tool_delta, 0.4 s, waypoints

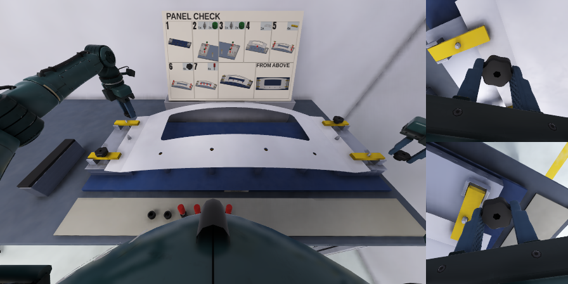R 635 372 302, 1 100 1, 62 0 -78, 35. L -350 341 503, 1 100 0, 83 0 -56, 35. Base. Head 0 46. Camera 495, 0 72 70, 100 0 0

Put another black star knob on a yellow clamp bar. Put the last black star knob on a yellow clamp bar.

R500500500500500500465 L501501499500500500465 B523548500
